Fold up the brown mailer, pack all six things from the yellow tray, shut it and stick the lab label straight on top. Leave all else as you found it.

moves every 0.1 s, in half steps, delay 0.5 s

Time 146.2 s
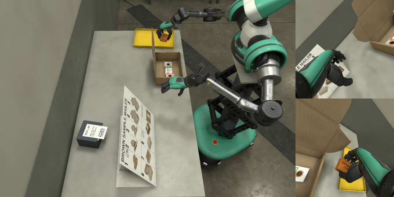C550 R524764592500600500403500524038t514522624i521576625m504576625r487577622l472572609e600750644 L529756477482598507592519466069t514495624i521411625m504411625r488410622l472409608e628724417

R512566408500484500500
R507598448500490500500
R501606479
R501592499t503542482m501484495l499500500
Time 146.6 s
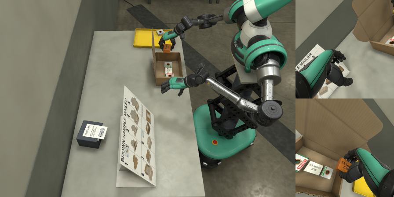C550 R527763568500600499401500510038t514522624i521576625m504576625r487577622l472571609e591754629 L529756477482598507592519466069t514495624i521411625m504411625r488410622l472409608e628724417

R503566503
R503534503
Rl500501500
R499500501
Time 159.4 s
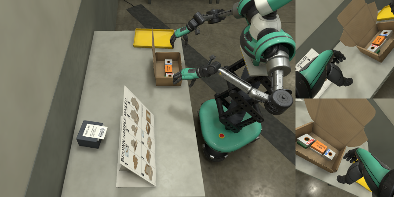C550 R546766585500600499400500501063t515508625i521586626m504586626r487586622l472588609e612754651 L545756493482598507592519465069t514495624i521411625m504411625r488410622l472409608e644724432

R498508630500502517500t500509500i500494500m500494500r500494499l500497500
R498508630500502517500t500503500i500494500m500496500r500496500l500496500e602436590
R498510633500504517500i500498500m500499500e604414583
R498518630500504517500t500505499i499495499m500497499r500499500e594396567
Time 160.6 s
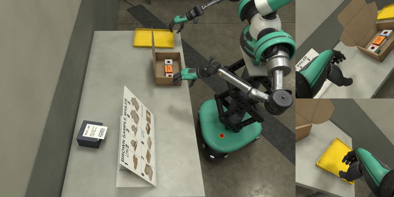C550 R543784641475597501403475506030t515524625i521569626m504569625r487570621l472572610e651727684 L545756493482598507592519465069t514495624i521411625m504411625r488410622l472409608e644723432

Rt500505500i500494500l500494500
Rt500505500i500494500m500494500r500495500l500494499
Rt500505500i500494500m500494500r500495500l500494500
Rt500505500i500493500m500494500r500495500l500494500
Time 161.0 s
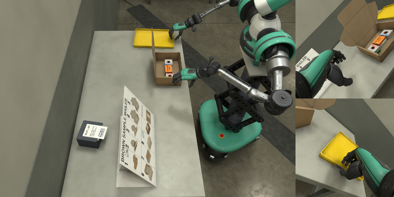C550 R543794641475597501403475506016t515531625i521563626m504562626r487563621l472565610e652737682 L545756493482598507592519465069t514495624i521411625m504411625r488410622l472409608e644724432

Rm500499499r500495500
Rt501509497i499495498m501497498r500492500l500494500
Rt502518493i499491496m501495497r501497499
R497500500t503524489i499488494m501493496r501495498
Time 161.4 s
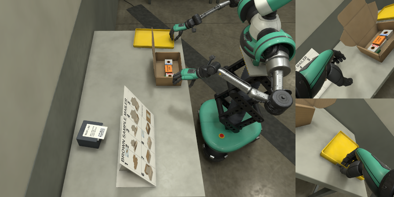C550 R543795641474597501403474506003t515537625i521555626m504555626r487557622l472557609e652737682 L545756493482598507592519465069t514495624i521411625m504411625r488410622l472409608e644724432

R480500500r501494497
R458498500t502524490i498487495m500493497r501495498
R432498500499498501500t502523490
R415498500
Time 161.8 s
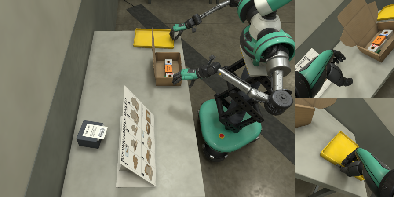C550 R543795641475597501403475506000t515539625i521553626m504553625r487554623l472550610e652737682 L545756493482598507592519465069t514495624i521411625m504411625r488410622l472409608e644724432

R401498500500496500500
R393498500
R387498500501496501500
R387498498500496503500i499485493
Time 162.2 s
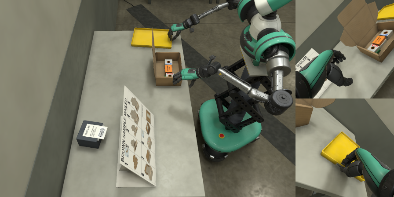C550 R536795641475597500403475505000t515539624i521553626m504552625r488552622l472549610e648743678 L545756493482598507592519465069t514495624i521411625m504411625r488410622l472409608e644724432

R388498499
R393498500500498503500
R402498502500498503500
R414498502501498501500
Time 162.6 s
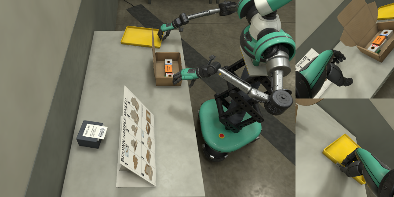C550 R515795641475597500403476503000t516540624i521553626m504552625r488550621l472549610e631751668 L545756493482598507592519465069t514495624i521411625m504411625r488410622l472409608e644724432

R432498503501498501500
R451498502
R475498503500500503500
hold
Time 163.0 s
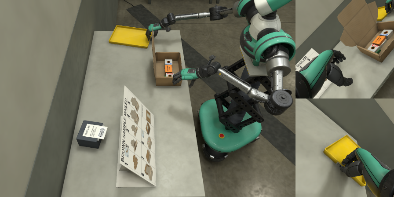C550 R494795641475597499403475501000t516540624i521554626m504551625r488550621l472549610e613751655 L545756493482598507592519465069t514495624i521411625m504411625r488410622l472409608e644724432

R500498503
Rt500522491i498483493m501496498r499500500
hold
R500498500500496500500t502532483i499477489m501492496r500498499
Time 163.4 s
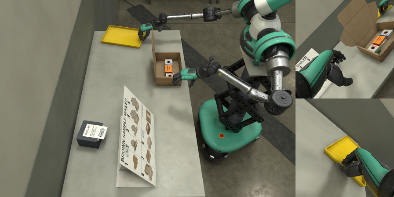C550 R483795641475597499403475499000t517540624i521554626m504551625r488550621l472549610e603746645 L545756493482598507592519465069t514495624i521411625m504411625r488410622l472409608e644724432

R501498501500490500500t505539477i501472486m500489495r501496498
R503498500500484500500t505540476i500472485m500489494
R504498501500480500500t503539476
R503498500500480500500r500498499
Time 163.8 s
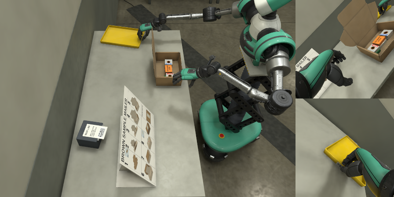C550 R483795641474597499403474500000t515540624i518554626m504552625r487550621l472549610e603746645 L545756493482598507592519465069t514495624i521411625m504411625r488410622l472409608e644724432

R501496501500480500500
R500498500500480500500
R503498500500480500500t501537477i497470484m502492496r501498499
R503498497499484501500
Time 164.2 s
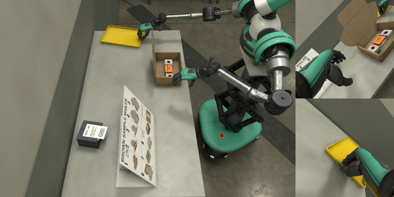C550 R483795641475597496404475490000t517542624i521555627m503551625r488548620l472549610e602745646 L545756493482598507592519465069t514495624i521411625m504411625r488410622l472409608e644724432

hold
hold
R500498500t499537478i497469484
hold
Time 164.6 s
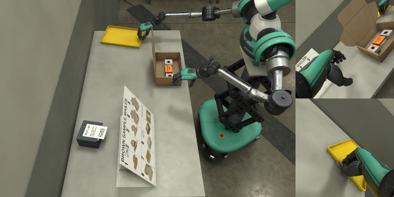C550 R483795641476597493406475478000t518542623i521556627m503550624r488546619l472549610e600743644 L545756493482598507592519465069t514495624i521411625m504411625r488410622l472409608e644724432

hold
hold
hold
R501498501
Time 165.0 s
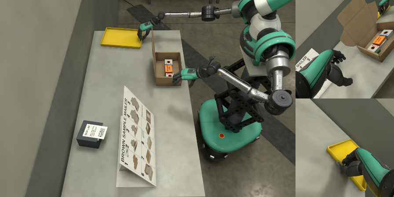C550 R483795641475597492407474475000t518542623i521556627m504550625r489546619l472549610e600743644 L545756493482598507592519465069t514495624i521411625m504411625r488410622l472409608e644724432

Rt498537478
hold
R503498500
hold
Rt497537478i497469483r500498499
R500496500t498528486i498476489m500494497
R500494500t498510496i499491497m500498499r500499500
R500492500t500499500i500501500m500501500r500501500
Ri500501500r500502500l500502500
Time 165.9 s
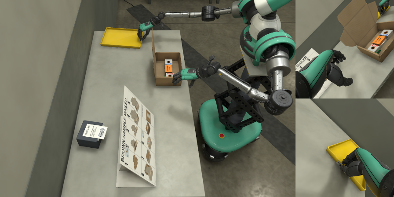C550 R483795641476597492407474475000t518542623i521556627m504550625r489546619l472549610e600743644 L545756493482598507592519465069t514495624i521411625m504411625r488410622l472409608e644724432

R501492499t500499500i500502500m500502500r500503500l500503500
R506470500t499499500i500502500m500502500r500503500l500504500
R511442500t499495500i500507500m500507500r500508501l500507500e520494542
R527412496501502501500t498488500i500510499m500512500r500515502l500515500e537494565
R547400487500504503500t498484500i500512498m500514500r500519502l499517500
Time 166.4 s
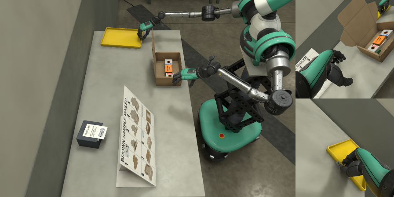C550 R483794641475597492407474475000t519540624i521557627m504552625r488547620l472549610e600743644 L545756493482598507592519465069t514495624i521411625m504411625r488410622l472409608e644724432

R575412476499506507500i500508499m500512500l500510500
R597438461497508508500t499494500r499508500l501508500
R613454451499510510500i500501500
R616454446497512511500t499500500i500499500
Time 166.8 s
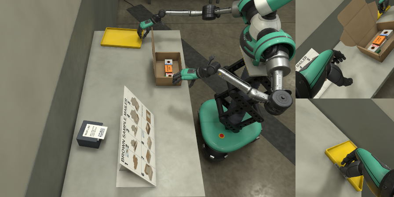C550 R485786641475597492407474475008t518536624i521562627m504557625r488554620l472556610e604742651 L545756493483598507592519465069t514495624i521411625m504411625r488410622l472409608e644724432

R609450433497514511500t499495500i500505500m500506500r500506500l500507499
R599448418497514511500t500489500i500511500m500511500r500511500l500510500
R577448396497512511500t500484500i500515500m500515500r500515500l500515499
R556450384497512511500t500483500i500516500m500517500r500517500l500513499
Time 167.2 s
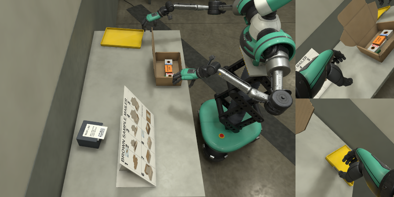C550 R500771636470595494407469479034t516523624i521572626m504571625r488571621l472572610e621743667 L545756493482598507592519465069t514495624i521411625m504411625r488410622l472409608e644724432

R538448374497512511500t500482500i500517500m500517500r500516500l500512497
R529448371497512511500t500483499i500514500m500517500r500516500l500512495
R521450368497510514500t500487498i500509499m500513500r500513500l500510495e426538413
R512454368499508518500i500506499l499507496e426528404
